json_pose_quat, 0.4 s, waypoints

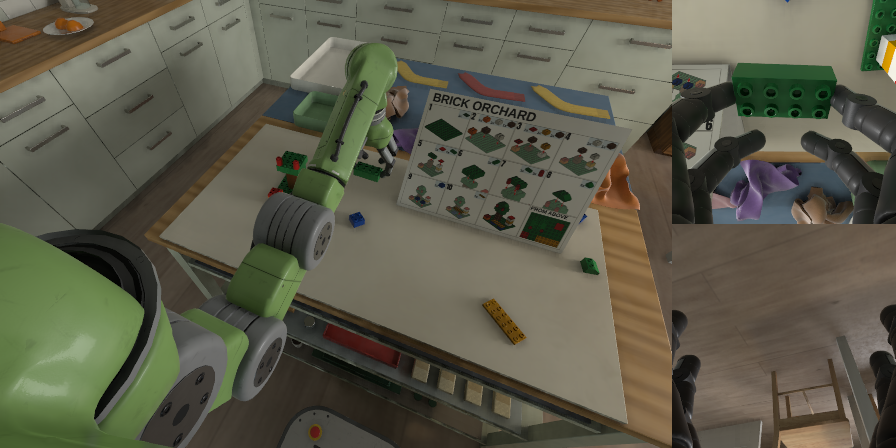R 157 -589 817, -6 -20 -98, 96 -27 0, 126, tips 18 -74 147, 18 74 147, -18 74 147, -18 -74 147. L 662 181 1016, 20 -2 -98, 3 100 -2, 58, tips 18 37 147, 18 -38 147, -18 -21 144, -18 21 144. Base. Head 24 52. Camera 102 29 1513, 56 25 -79, 40 -92 0
{"right": {"position": [0.157, -0.589, 0.817], "rotation": [0.064, 0.793, 0.600, -0.084], "gripper": 0.126, "thumb": [0.018, -0.074, 0.147], "index": [0.018, 0.074, 0.147], "middle": [-0.018, 0.074, 0.147], "ring": [-0.018, -0.074, 0.147]}, "left": {"position": [0.662, 0.181, 1.016], "rotation": [0.101, 0.014, 0.995, -0.010], "gripper": 0.058, "thumb": [0.018, 0.037, 0.147], "index": [0.018, -0.038, 0.147], "middle": [-0.018, -0.021, 0.144], "ring": [-0.018, 0.021, 0.144]}, "base": [0.000, 0.000, 0.000], "head": [0.411, 0.909]}

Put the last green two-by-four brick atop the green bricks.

{"right": {"rotation": [0.064, 0.793, 0.599, -0.084]}, "left": {"position": [0.684, 0.330, 1.043], "rotation": [0.103, -0.026, 0.994, -0.007], "gripper": 0.044, "thumb": [0.018, 0.024, 0.145], "index": [0.018, -0.021, 0.144]}, "head": [0.413, 0.909]}
